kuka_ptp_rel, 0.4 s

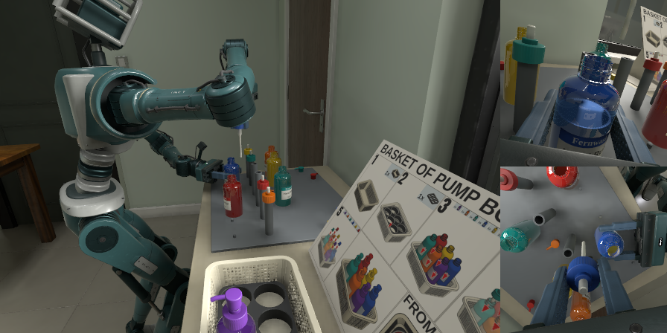R joints 95 69 -70 125 -73 109 -160, 339 -280 1070, 0 0 -100, -63 78 0, 31. L joints 40 8 -95 100 -52 -36 -88, 339 -228 895, 51 -86 0, -86 -51 0, 53. Torso joints 380. Base. Camera -114 -1010 1241, 52 78 -34, 82 -57 -4

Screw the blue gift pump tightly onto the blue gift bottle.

R: PTP_REL {A1 0.18, A2 -6.38, A3 -0.61, A4 1.65, A5 0.64, A6 -1.28, A7 -4.92}
R: GRIP(25.3)
L: PTP_REL {A1 -0.39, A2 -0.03, A3 0.00, A4 -0.52, A5 -0.86, A6 0.29, A7 0.57}
L: GRIP(43.2)
SET_torso({t1 3.3})
